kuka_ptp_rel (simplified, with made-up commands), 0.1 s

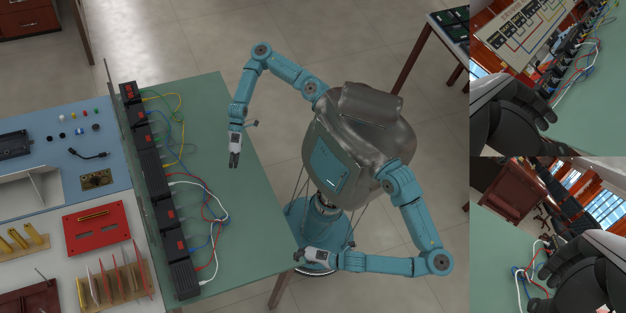R joints 51 83 -66 123 94 -23 -23, 418 -251 183, 19 23 -95, 61 73 30, 25, tips 15 27 124, 21 67 125, 4 67 125. L joints 9 70 -15 123 85 -40 -22, 418 249 183, 19 -22 -96, -62 73 -29, 28, tips 15 -25 125, 21 -68 126, 4 -68 125. Torso joints 348. Base. Camera 1010 571 1795, -32 -44 -84, -85 53 4

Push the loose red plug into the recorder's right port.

R: PTP_REL {A1 0.00, A2 -0.07, A3 0.01, A4 -0.13, A5 0.14, A6 -0.04, A7 -0.15}
R: GRIP(25.6)
L: PTP_REL {A1 0.20, A2 -0.14, A3 -0.12, A4 -0.08, A5 -0.08, A6 -0.15, A7 0.03}
L: GRIP(27.9)
SET_base({forward -3.2, left 1.3, turn_left -0.64})
